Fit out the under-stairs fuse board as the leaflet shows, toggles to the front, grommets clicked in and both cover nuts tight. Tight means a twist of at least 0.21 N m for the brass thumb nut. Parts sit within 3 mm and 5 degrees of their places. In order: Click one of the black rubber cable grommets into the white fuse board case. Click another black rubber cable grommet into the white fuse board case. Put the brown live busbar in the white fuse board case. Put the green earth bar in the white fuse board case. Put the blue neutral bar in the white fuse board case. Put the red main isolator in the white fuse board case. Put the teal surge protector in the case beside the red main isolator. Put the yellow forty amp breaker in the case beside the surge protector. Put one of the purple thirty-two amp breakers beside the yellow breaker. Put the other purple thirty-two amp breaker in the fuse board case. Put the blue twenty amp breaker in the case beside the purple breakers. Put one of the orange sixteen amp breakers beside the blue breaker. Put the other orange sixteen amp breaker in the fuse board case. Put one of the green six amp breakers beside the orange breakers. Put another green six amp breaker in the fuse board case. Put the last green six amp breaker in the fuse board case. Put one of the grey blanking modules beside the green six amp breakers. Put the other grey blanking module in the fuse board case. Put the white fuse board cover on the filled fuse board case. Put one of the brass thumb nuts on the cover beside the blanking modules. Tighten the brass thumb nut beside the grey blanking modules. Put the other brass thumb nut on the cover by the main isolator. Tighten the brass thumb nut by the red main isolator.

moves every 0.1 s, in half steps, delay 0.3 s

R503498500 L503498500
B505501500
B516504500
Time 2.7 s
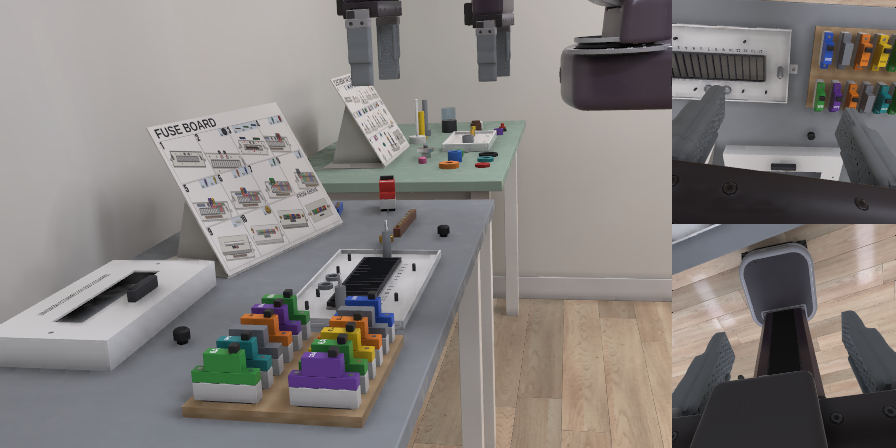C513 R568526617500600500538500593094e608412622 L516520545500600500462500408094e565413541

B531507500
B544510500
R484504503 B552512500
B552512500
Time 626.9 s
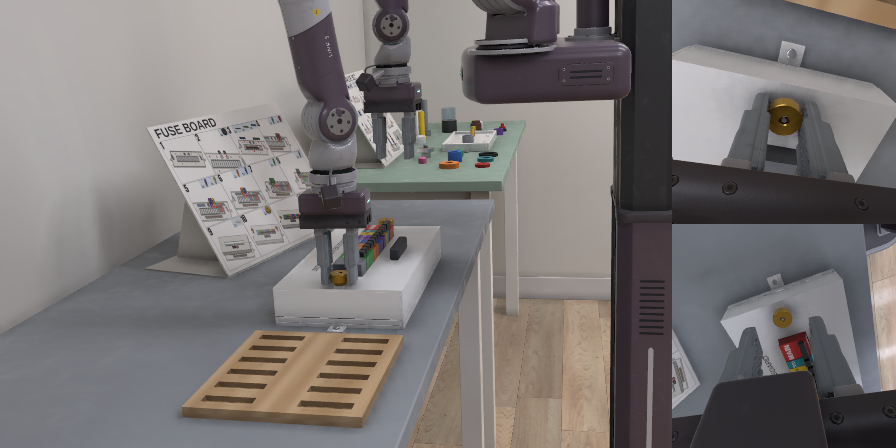C513 R526561641500600499592500460042e536434646 L499590551500600500402500521026e498463551

hold
L503498503500502500500
L503496503500504500500
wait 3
L504498502
L504498502500504500500
hold
hold
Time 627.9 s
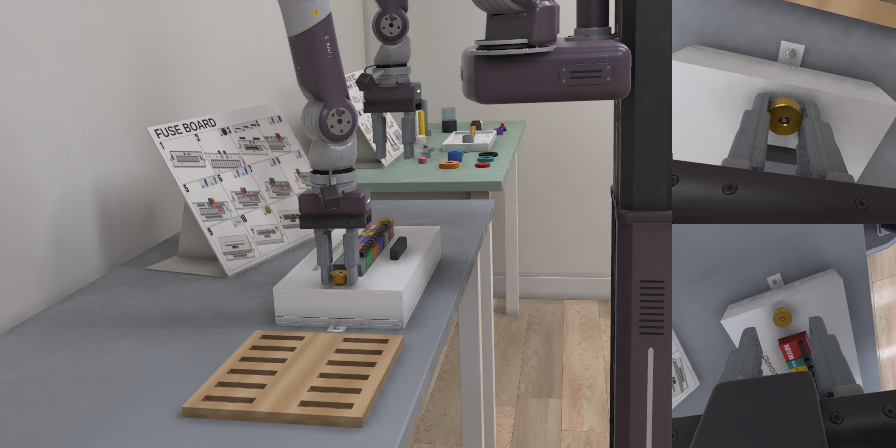C513 R526561641500600499592500460042e536434646 L499590551500600500402500522026e498463551

hold
hold
L504498502500504500500
hold
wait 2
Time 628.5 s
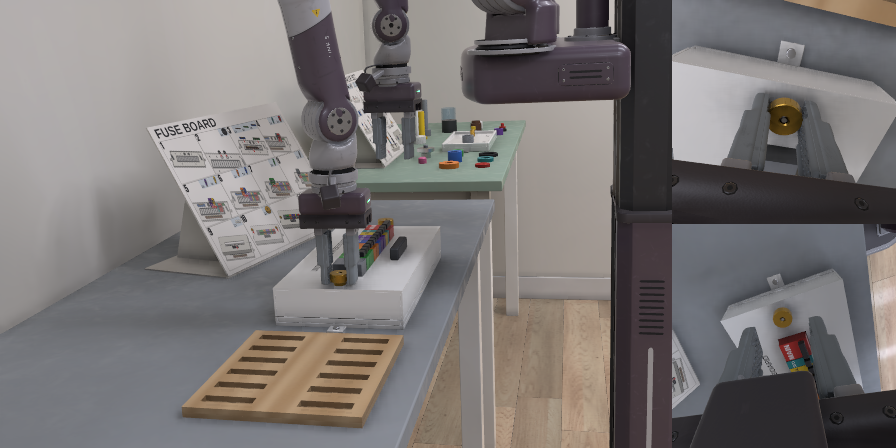C513 R526561641500600499592500460042e536434646 L499590551500600500403500523026e498463551

hold
L504498502500504500500
hold
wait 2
L504498502500502500517
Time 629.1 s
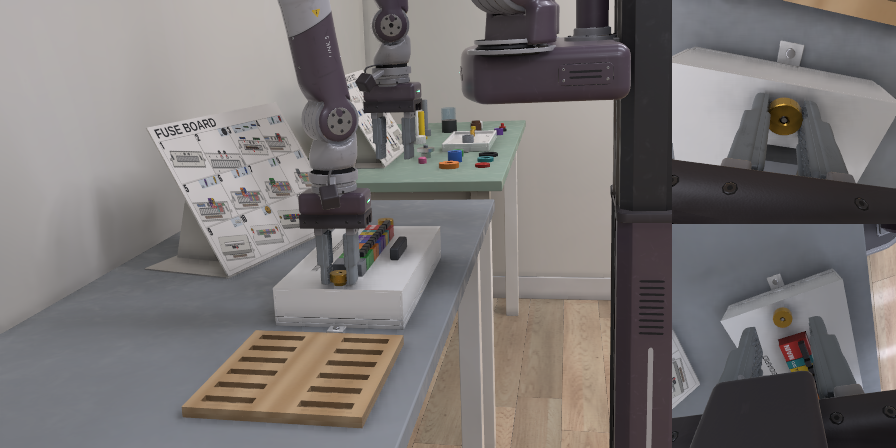C513 R526561641500600499592500460042e536434646 L499590551500600500403500525026e498463550

hold
hold
hold
hold
hold
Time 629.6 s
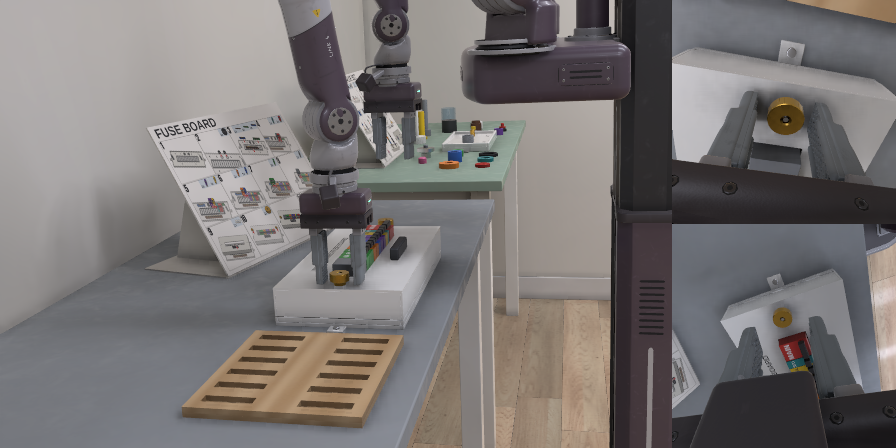C513 R526561641500600499592500460042e536434646 L499591551500600500403500525043e498463550

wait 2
R502498506 L501494502
R502498509500498500500 L501488502
R503498516500496500500 L503480500
R504496520500494500500 L503474500
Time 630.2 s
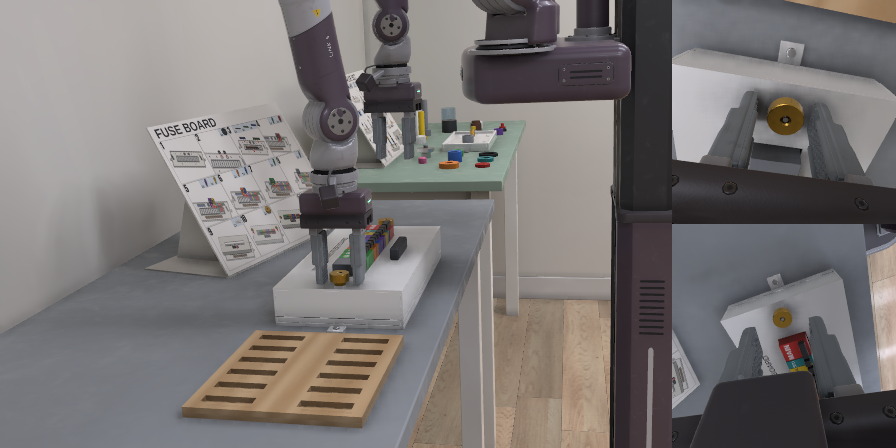C513 R526561641500600499592500460042e536434646 L499590551500600500403500526043e498463550

R504494529500492500500 L503466500
R503494534498490501500 L501458502
R505496539498488501500e506498534 L502452496500498500500e510476502
R509498543498488501500 L504450489500496500500
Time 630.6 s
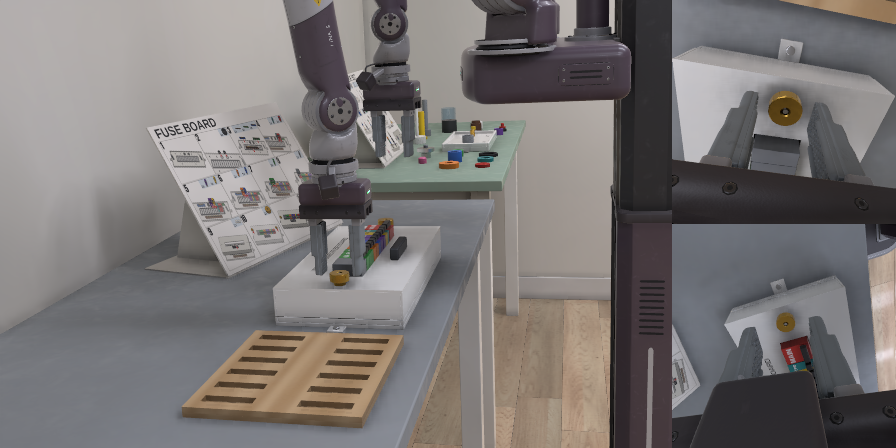C513 R526560644500600499593500463042e536434648 L499586551500600500403500526043e499460551

R510498547500486500500 L504452480500494500500
R510496547500488500500 L503458473500492500500
R507496544500488500500 L501464465500488500500
R506498543500488500500 L500468457500488500500
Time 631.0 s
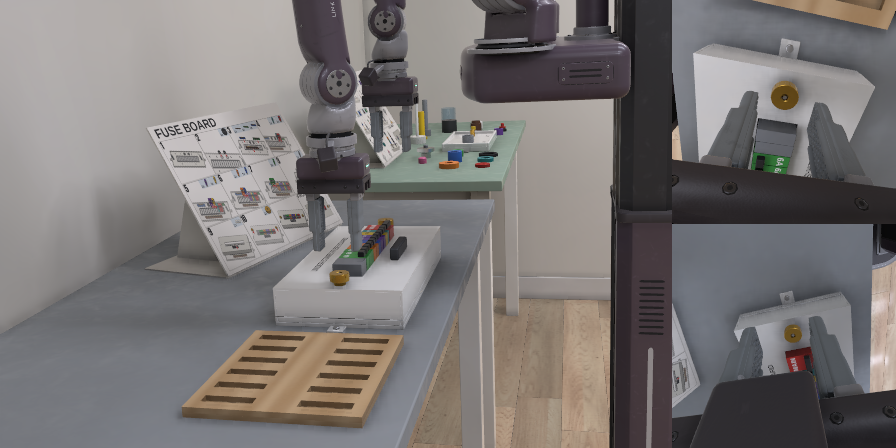C513 R526559652499600499596500471042e537433655 L499576549500600500403500524043e503451551

R507496542502488499500 L504470456500488500500
R506496543503486500500 L504470456500486500500
R506496543501486502500 L503468455500486500500
R506498543500488500500 L503468458499488498500
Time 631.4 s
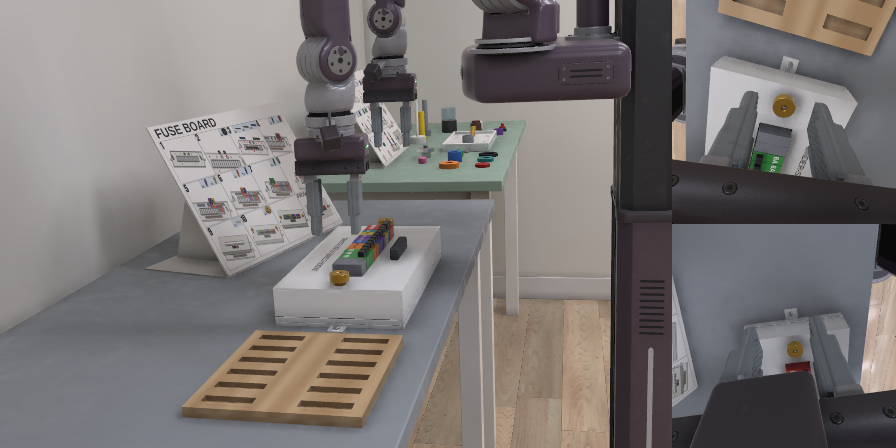C513 R526558661500600498598500480042e538432663 L499569541500600500401500516043e509444547

R506498540500490500500 L504470462499488498500
R505498539500490500500 L502474466500490500500
R504498531501490502500 L502478472500492500500
R506498524503494500500 L503482476500492500500
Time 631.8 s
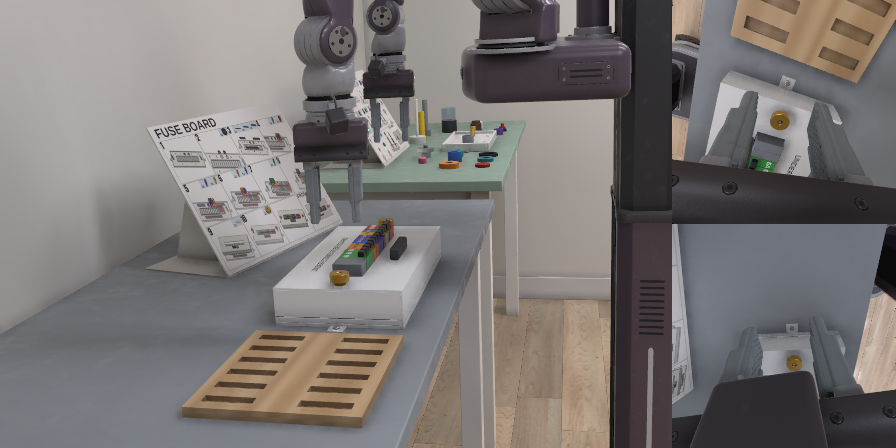C513 R526557670500600498600500490042e539431672 L500562531500600500400500506043e516438543

R506498516502496499500 L502486485
R505500512500498500500 L502490490
hold
hold
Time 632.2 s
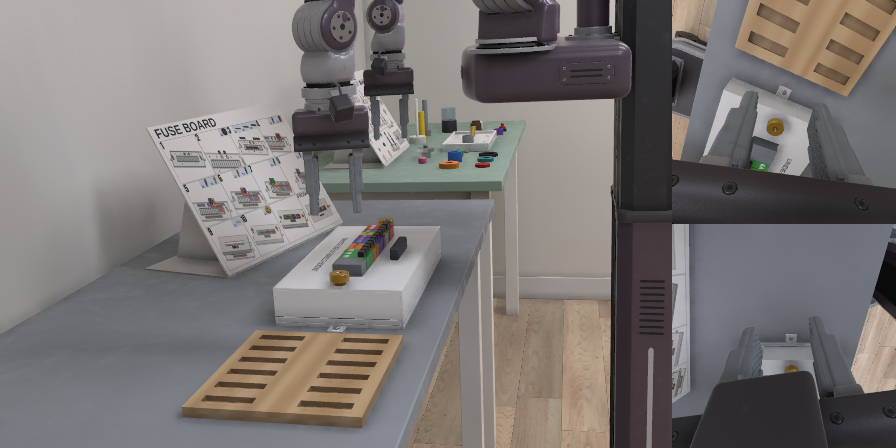C513 R526556675500600499600500495042e539430675 L500559526500600500400500500043e519437541

hold
hold
hold
hold
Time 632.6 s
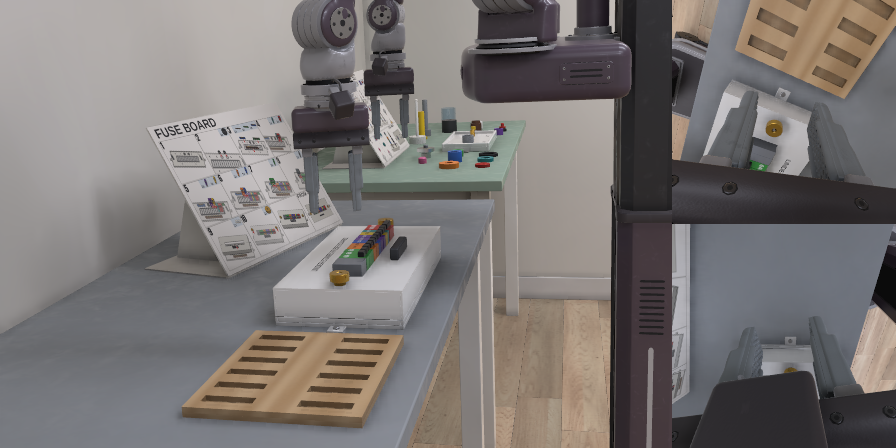C513 R526556676500600499600500496042e539430676 L500558525500600500400500500043e520436541

hold
L504496505
R503498503
hold
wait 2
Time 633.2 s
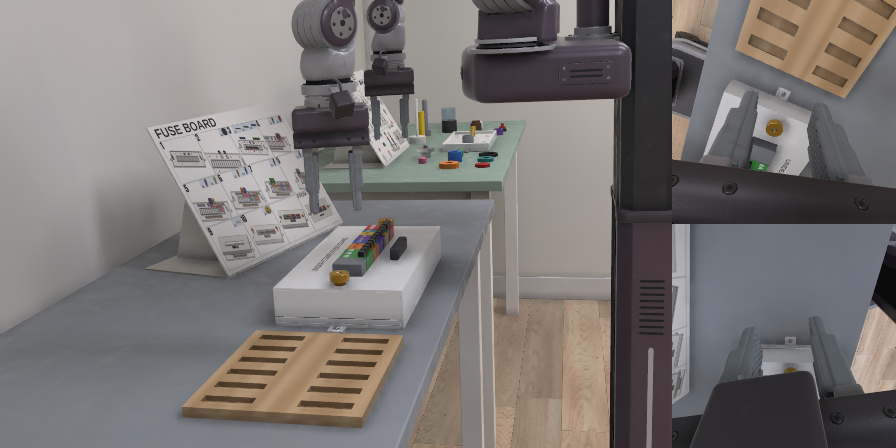C513 R526556676500600499600500496042e539430676 L500558525500600500400500500043e520436541

hold
hold
hold
hold
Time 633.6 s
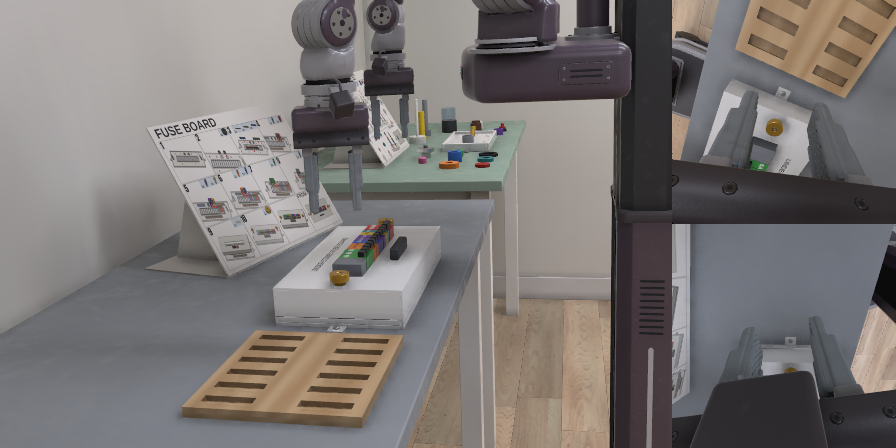C513 R526556676500600499600500496042e539430676 L500558525500600500400500500043e520436541

hold
hold
hold
hold
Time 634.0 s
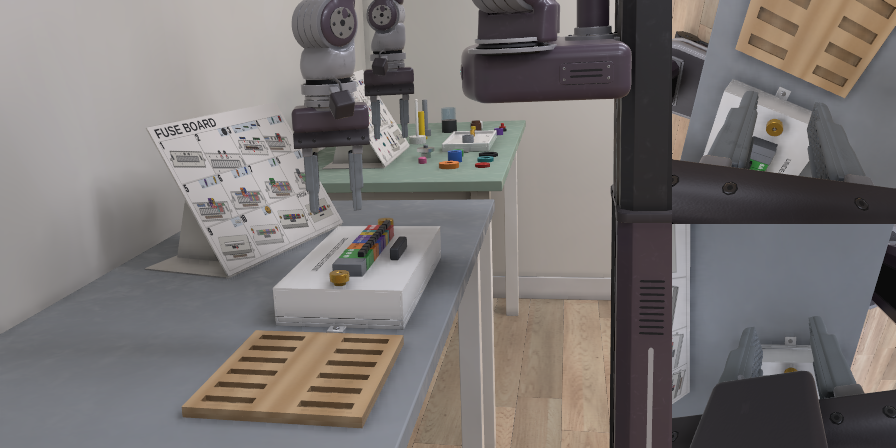C513 R526556676500600499600500496042e539430676 L500558525500600500400500500043e520436541

done
